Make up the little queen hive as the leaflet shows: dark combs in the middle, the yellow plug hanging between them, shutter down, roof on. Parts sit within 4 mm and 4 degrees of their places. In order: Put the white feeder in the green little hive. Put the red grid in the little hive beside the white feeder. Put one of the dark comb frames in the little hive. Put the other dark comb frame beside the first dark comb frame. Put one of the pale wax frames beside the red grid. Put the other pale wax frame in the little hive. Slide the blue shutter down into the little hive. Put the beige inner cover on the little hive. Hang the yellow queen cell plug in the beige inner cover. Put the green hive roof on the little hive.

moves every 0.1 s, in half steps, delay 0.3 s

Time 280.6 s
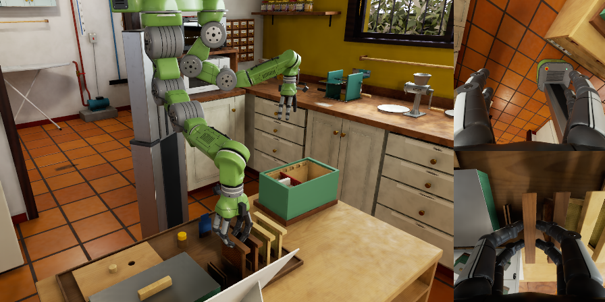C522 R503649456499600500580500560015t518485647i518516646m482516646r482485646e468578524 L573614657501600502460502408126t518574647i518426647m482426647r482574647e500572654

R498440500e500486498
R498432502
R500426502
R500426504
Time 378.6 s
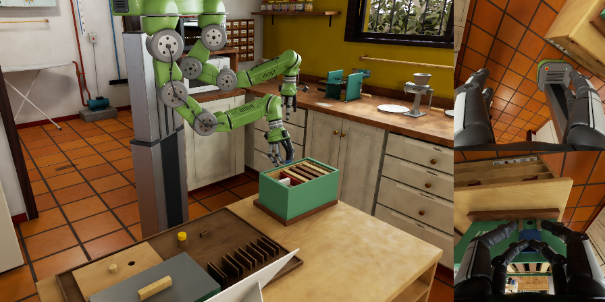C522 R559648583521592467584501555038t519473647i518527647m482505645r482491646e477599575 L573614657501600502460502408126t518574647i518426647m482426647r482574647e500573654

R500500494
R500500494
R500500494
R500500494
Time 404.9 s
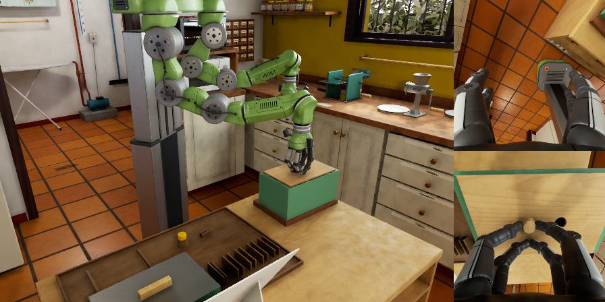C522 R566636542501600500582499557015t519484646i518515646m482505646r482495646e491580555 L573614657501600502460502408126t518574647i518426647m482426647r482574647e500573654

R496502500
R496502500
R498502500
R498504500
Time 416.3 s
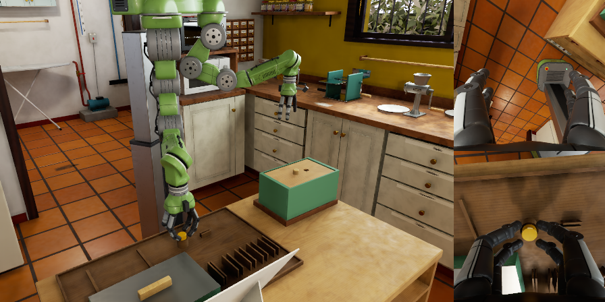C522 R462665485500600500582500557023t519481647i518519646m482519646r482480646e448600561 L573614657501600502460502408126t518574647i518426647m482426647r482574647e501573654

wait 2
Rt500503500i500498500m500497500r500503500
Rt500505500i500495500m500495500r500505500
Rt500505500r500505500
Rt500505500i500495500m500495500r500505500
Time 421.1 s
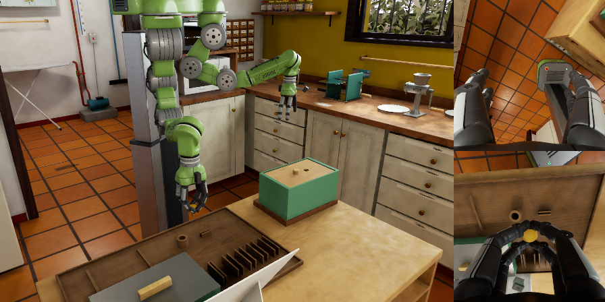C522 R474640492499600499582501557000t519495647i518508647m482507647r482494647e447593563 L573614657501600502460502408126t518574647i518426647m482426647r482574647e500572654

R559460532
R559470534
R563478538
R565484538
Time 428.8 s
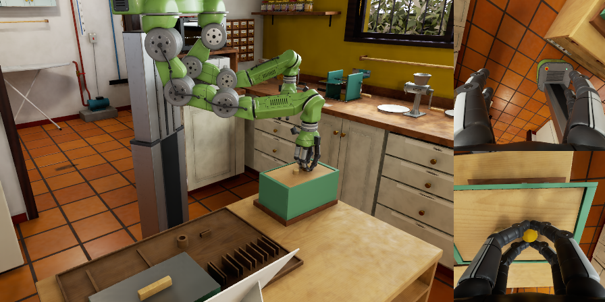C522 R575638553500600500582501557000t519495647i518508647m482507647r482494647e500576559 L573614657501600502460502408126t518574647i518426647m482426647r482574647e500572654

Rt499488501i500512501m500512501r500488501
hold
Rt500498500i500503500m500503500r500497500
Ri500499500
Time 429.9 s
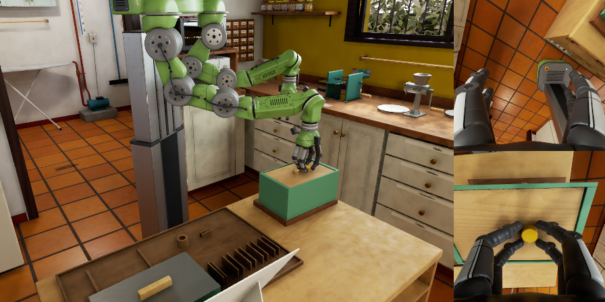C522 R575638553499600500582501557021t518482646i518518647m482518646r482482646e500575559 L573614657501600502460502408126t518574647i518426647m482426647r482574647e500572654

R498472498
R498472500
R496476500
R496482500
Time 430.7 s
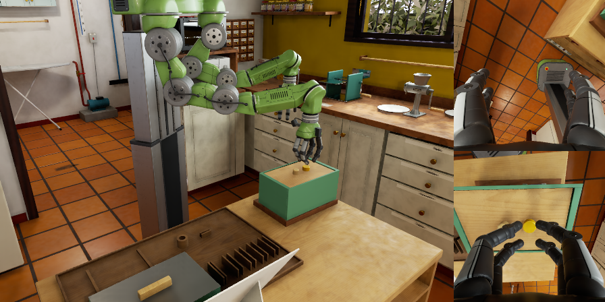C522 R575630553500600500582500557021t518482646i518518647m482518646r482482646e500572559 L573614657501600502460502408126t518574647i518426647m482426647r482574647e500572654

R481498481500506500500t500490500i500510500m500510500r500490500
R469498471500508500500t500492500
R461498463500510500500
R454496452500514500500
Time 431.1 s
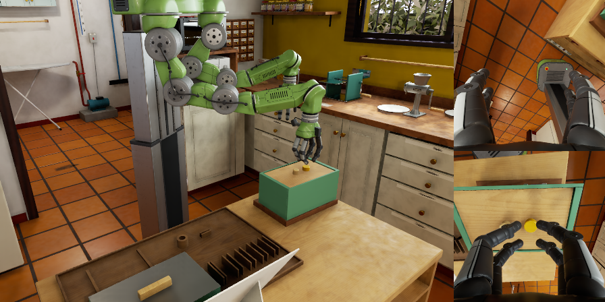C522 R574630552499600500583501555031t518476646i518523647m482523646r482477647e499573559 L574614657501600502460502408126t518574647i518426647m482426647r482574647e500572654

R448496446500518500500
R444496442500518500500
R440498442500518500500
R440496442500518502500
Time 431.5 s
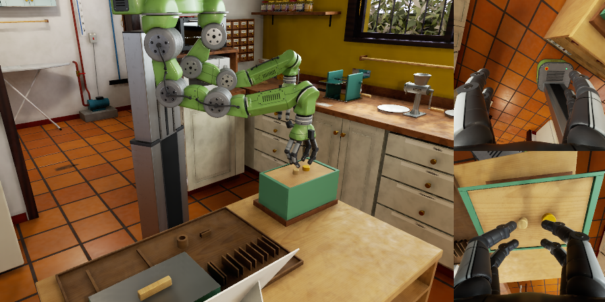C522 R563629541500600500589500545040t518472646i518528647m482528646r482472647e491575556 L573614657501600502460502408126t518574647i518426647m482426647r482574647e500572654

R440496442500518502500
R442494442500518502500
R442498442500518502500
R442496440500520500500
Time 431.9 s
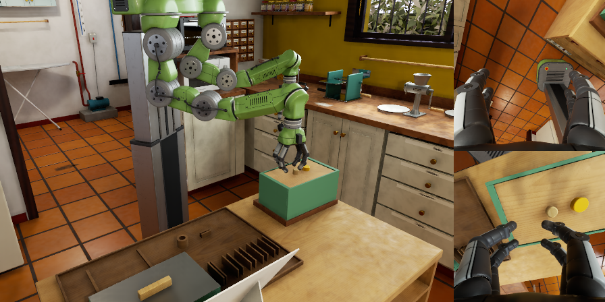C522 R553628531500600500594500535040t518472646i518528647m482528646r482472647e481577553 L573614657501600502460502408126t518574647i518426647m482426647r482574647e500572654

R440496440500518500500e468508491
R440496442498518500500e470508491
R442498444498518502500e474506491
R442500442500520502500e476502491
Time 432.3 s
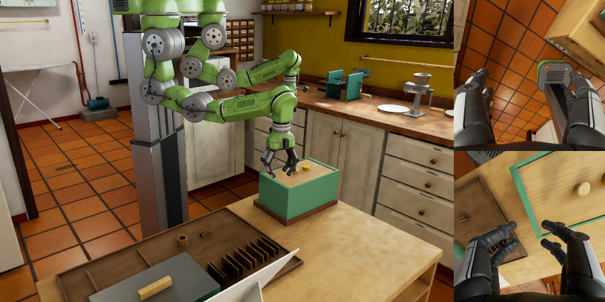C522 R540628518500600501598499521040t518472646i518528647m482528646r482472647e474578551 L573614657501600502460502408126t518574647i518426647m482426647r482574647e500572654

R442502442500520502500e478504489
R442506442500520500500e480506491
R444506440498520500500e482506489
R444510440500522502500e484504487
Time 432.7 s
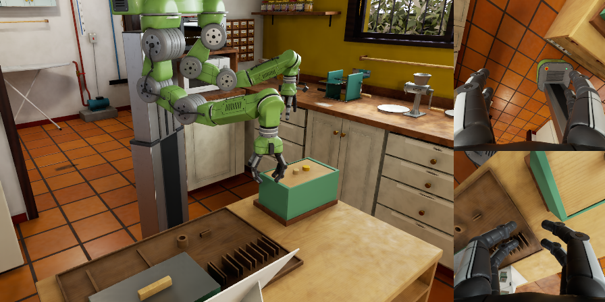C522 R529628508500600501600500509040t518472646i518528647m482528646r482472647e468579549 L573614657501600502460502408126t518574647i518426647m482426647r482574647e500572654

R444510440500522502500e489504486
R444510440498522500500e489508486 Le502498500
R444510440498522500500
R444510440498522500500
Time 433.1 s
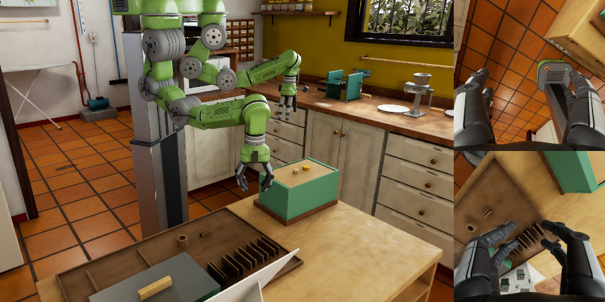C522 R518630496500600501600500494040t518472646i518528647m482528646r482472647e465580547 L573614657501600502460502408126t518574647i518426647m482426647r482574647e500572654

R446512442500522500500
R444512444498522502500
R444510442498522502500
R444512442498522500500
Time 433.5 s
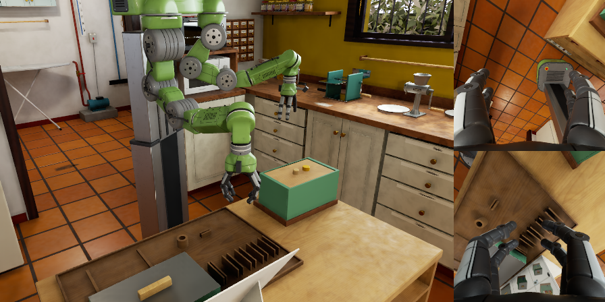C522 R507632484500600501598500478040t518472646i518528647m482528646r482472647e462581543 L573614657501600502460502408126t518574647i518426647m482426647r482574647e500572654

R446510440498522500500
R444510442498522500500
R444508442498522500500
R444512442500522500500
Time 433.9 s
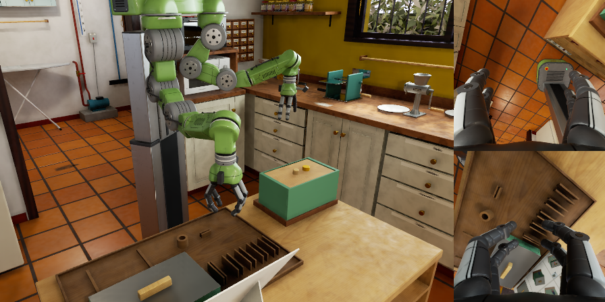C522 R495635471500600501592500462040t518472646i518528647m482528646r482472647e461581538 L573614657501600502460502408126t518574647i518426647m482426647r482574647e500572654

R446512440500522500500
R446512440498522500500
R444510440498520502500
R446510440498520502500
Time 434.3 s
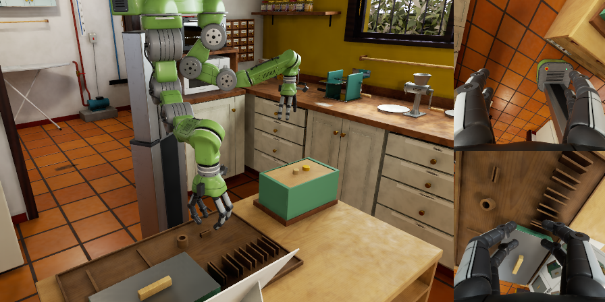C522 R485638460500600501586500449040t518472646i518528647m482528646r482472647e459581530 L573614657501600502460502408126t518574647i518426647m482426647r482574647e500572654

R446510440498522500500
R448512442498522500500
R448510444498522500500
R450512444498522500500
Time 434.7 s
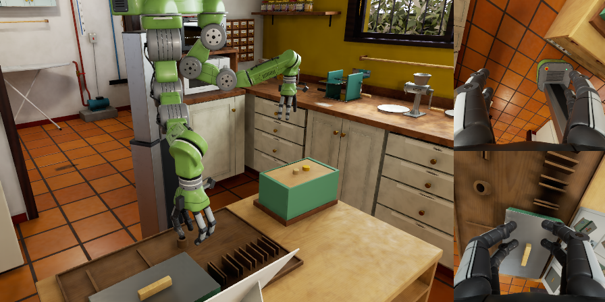C522 R474640448500600501577501437040t518472646i518528647m482528646r482472647e457579520 L573614657501600502460502408126t518574647i518426647m482426647r482574647e500572654

R450514446498522500500
R450518450498518500500
R452524454498514502500
R459528464
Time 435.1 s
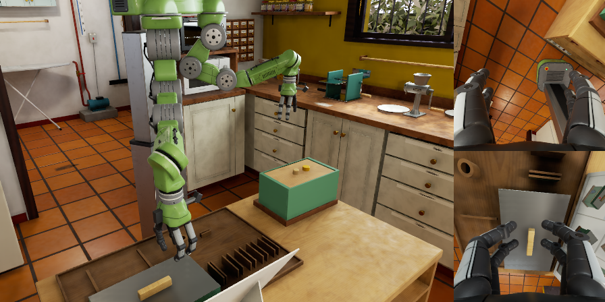C522 R463644435500600502565501424040t518472646i518528647m482528646r482472647e454575510 L573614657501600502460502408126t518574647i518426647m482426647r482574647e500572654

R467530473
R475526481496500500500
R482518487
R492508496498500500500
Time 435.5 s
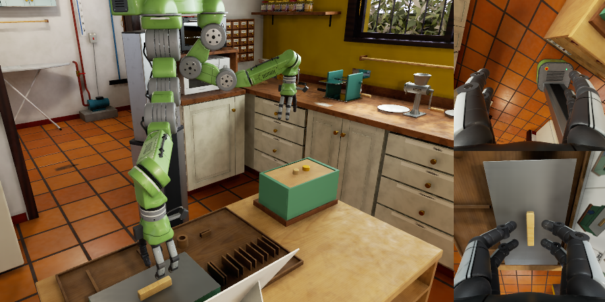C522 R455649428500600502562501421040t518472646i518528647m482528646r482472647e451572501 L573614656501600502460502408126t518574647i518426647m482426647r482574647e500572654

hold
hold
hold
hold
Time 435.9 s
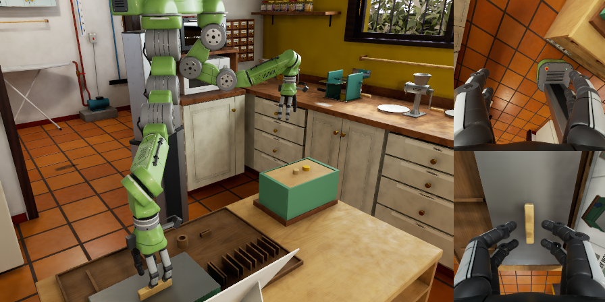C522 R453652426500600501562501421040t518472646i518528647m482528646r482472647e450572499 L573614657501600502460502408126t518574647i518426647m482426647r482574647e500572654

R500500504
R502500506
hold
hold
hold
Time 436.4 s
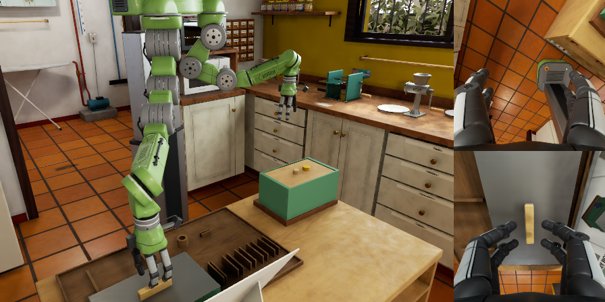C522 R453652426500600501562501421040t518472646i518528647m482528646r482472647e450572500 L573614657501600502460502408126t518574647i518426647m482426647r482574647e500572654

R498500500t500502500i500497500m500498500r500503500
R498504500m500497500
R500508502t500506499i500491498m500492498r500508498
R500514504t501500500i500499500m500500501r500501500
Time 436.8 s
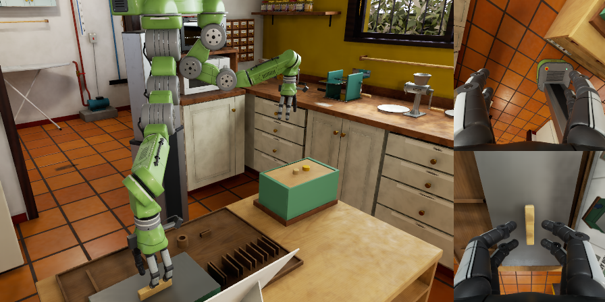C522 R453652426500600501562500421039t518473646i518528647m482528646r482472647e450572500 L573614657501600502460502408126t518574647i518426647m482426647r482574647e500572654

R500516502t500503499i500495499m500496499r500505499
R500520502t500500501i500502501m500501501r500499501
R500522502t500503499i500496499m500496499r500503499
R500522502t500499501i500502501m500501501r500498501
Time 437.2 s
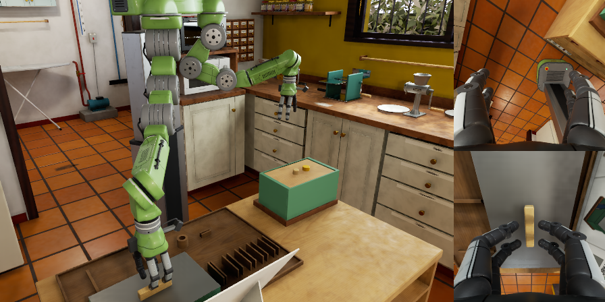C522 R453655426500600501562501421031t519476646i518523646m482524646r482477646e451573499 L573614657501600502460502408126t518574647i518426647m482426647r482574647e500572654

R498518500
R498516502
R498510502
R498506502i500501500
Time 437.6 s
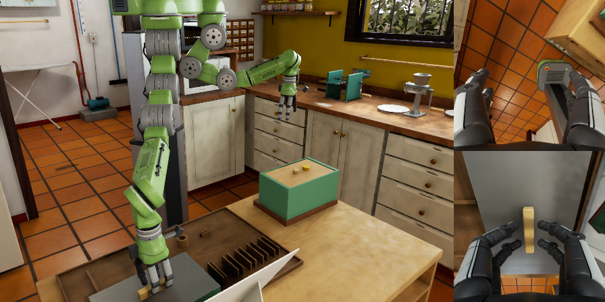C522 R454660426500600501562501421030t518476647i518523647m482523647r482477646e451572497 L573614657501600502460502408126t518574647i518426647m482426647r482574647e500572654

hold
hold
hold
R500498504
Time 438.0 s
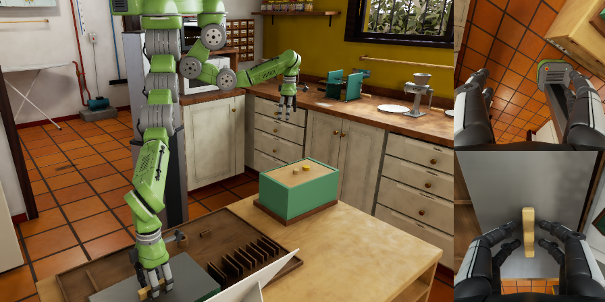C522 R453662426500600501562501421032t518476647i518524647m482524647r482477647e451572496 L573614657501600502460502408126t518574647i518426647m482426647r482574647e500572654

Rt500504500i500497500m500497500r500503500
Rt500506500i500494500m500495500r500505500
Rt500506500m500495500r500505500
Rt500506500i500494500m500494500r500505500
Rt500506500i500494500m500494500r500505500
Rt500506500i500494500m500494500r500505500
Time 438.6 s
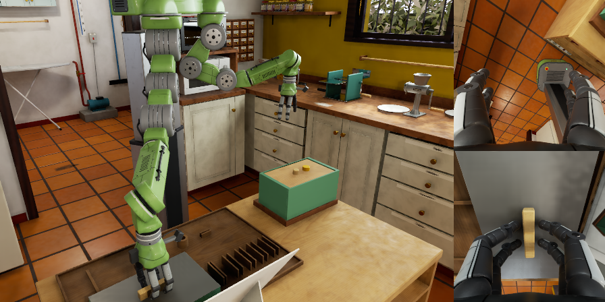C522 R453662426500600501562500421022t518481647i518520647m482520647r482480647e451573496 L573614657501600502460502408126t518574647i518426647m482426647r482574647e500572654

Rt500500499i500494500m500494500r500505500
Rt500507497i500490496m500491496r500509497
Rt500519491i500474487m500475487r500525488
Rt500530484i500462475m500462475r500539475
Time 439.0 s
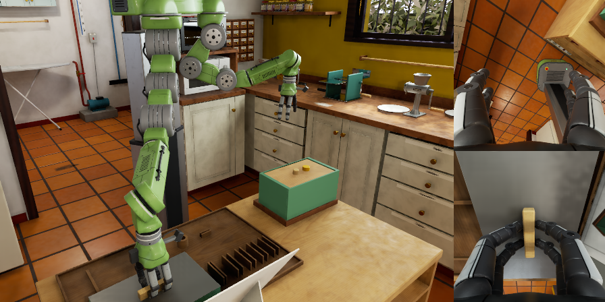C522 R453662426500600500562500421015t518484648i518515648m482515648r482484647e451573496 L573614657501600502460502408126t518574647i518426647m482426647r482574647e500572654

Rt500532481i500459471m500459472r500541471
Rt500531482i500459472r500541473
Rr500540473
hold
hold
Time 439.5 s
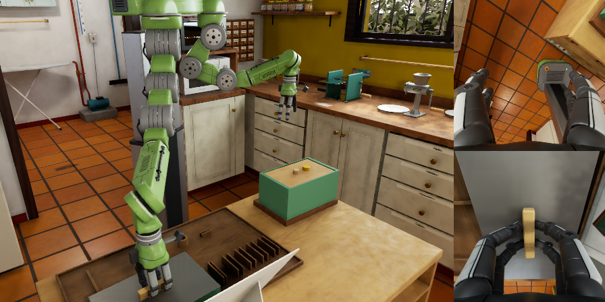C522 R453662426500600501562501421011t518486646i518513646m482513646r482486646e451573496 L573614656501600502460502408126t518574647i518426647m482426647r482574647e500572654

hold
hold
R498494502
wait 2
R500484502
R500472504
R500460504
R500450506
R502440508e501500518
R503434514e501506520
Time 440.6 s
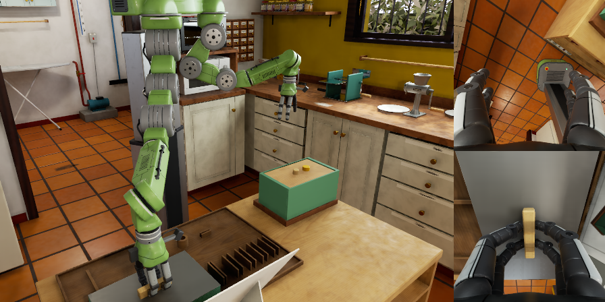C522 R453659426500600500562500421011t518486646i518514646m482513646r482486646e450573498 L573614656501600502460502408126t518574647i518426647m482426647r482574647e500572654

R509438522e503504526 Le500500500
R517442529
R525452539500502500500
R530462545
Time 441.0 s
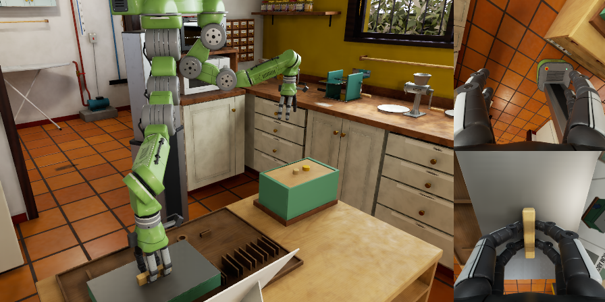C522 R454648428500600500562500421011t518486646i518513646m482513646r482486646e451574503 L573614657501600502460502408126t518574647i518426647m482426647r482574647e500572654

R538470551502502500500
R542474554
R542476556502502500500
R542474556
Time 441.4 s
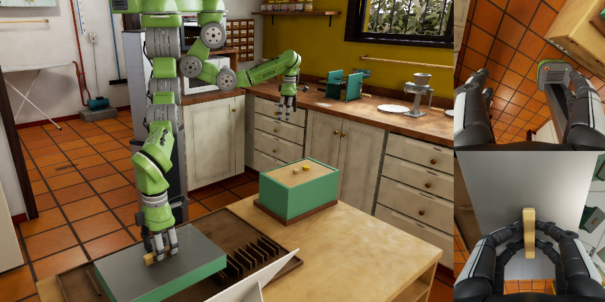C522 R460640435500600499561500421011t518486646i518513646m482513646r482486646e453576512 L573614657501600502460502408126t518574647i518426647m482426647r482574647e500572654

R540472558
R540472558502502498500
R542474558
R544476558502502500500
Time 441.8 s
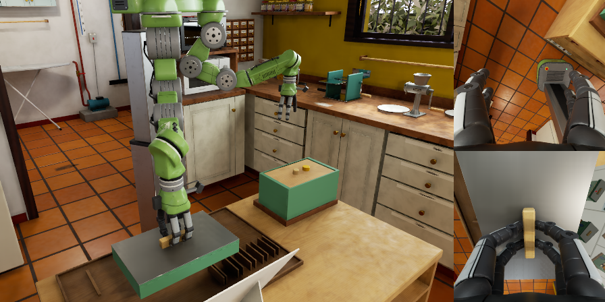C522 R468635446499600500560500420011t518486646i518513646m482513646r482486646e456577521 L573614656501600502460502408126t518574647i518426647m482426647r482574647e500572654

R542476556
R540476556
R540474556500502498500
R542474558
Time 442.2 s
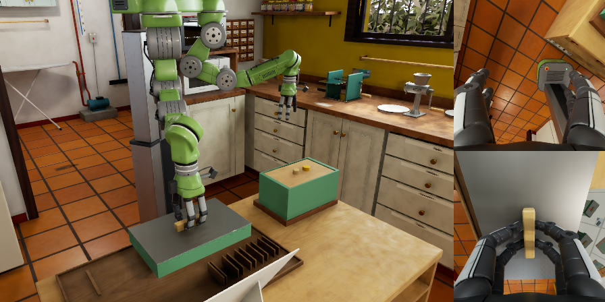C522 R477630457500600500559500419011t518486646i518513646m482513646r482486646e457577530 L573614657501600502460502408126t518574647i518426647m482426647r482574647e500572654

R542474560502502500500
R544476558502502500500
R544476556
R544476556502502500500e505498524
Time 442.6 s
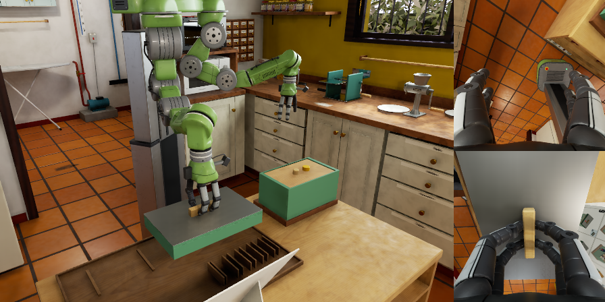C522 R486626468500600499558499419011t518486646i518513646m482513646r482486646e458575538 L573614657501600502460502408126t518574647i518426647m482426647r482574647e500572654

R544476556e505502522
R544478556e505502520
R544480556502502498500e505500518
R546484556e507502514
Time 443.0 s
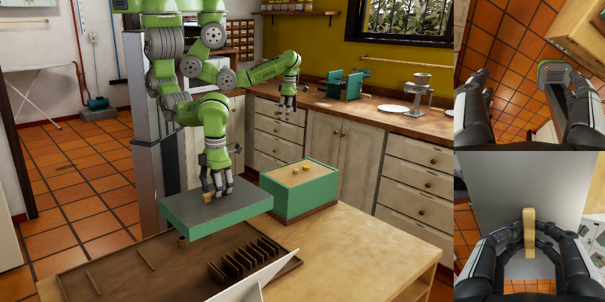C522 R495621479500600500557500418011t518487646i518514646m482513646r482486646e459575543 L573614657501600502460502408126t518574647i518426647m482426647r482574647e500572654

R548488554e510502512
R548490552e510498510
R550494552
R552494552
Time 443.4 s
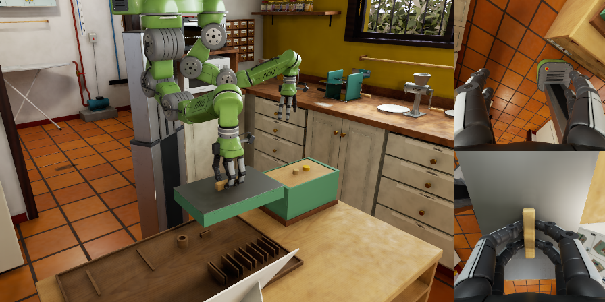C522 R505618490500600500556500417011t518486646i518514646m482513646r482486646e460575547 L573614657501600502460502408126t518574647i518426647m482426647r482574647e500573654

R550496554
R550494556500500500500e516506507 Le502498500
R550494556
R550496554
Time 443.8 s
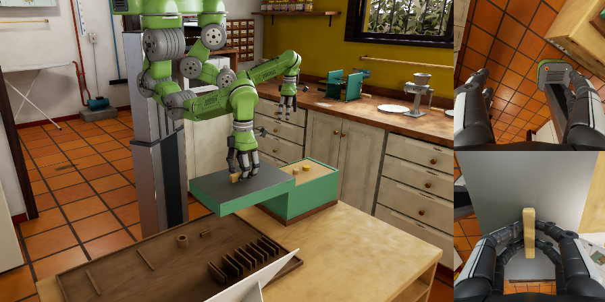C522 R516617500500600500556500417011t518486646i518513646m482513646r482486646e462574549 L573614657501600502460502408126t518574647i518426647m482426647r482574647e500573654

R550496554
R550496552
R548496552
R546496552
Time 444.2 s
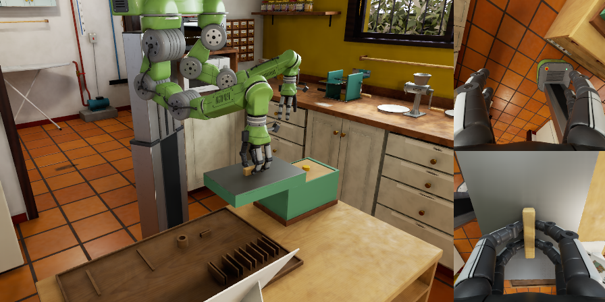C522 R526617511500600500556500417011t518487646i518514646m482513646r482486646e466574551 L573614657501600502460502408126t518574647i518426647m482426647r482574647e500572654

R548494552
R552492552
R552494550
R550496548
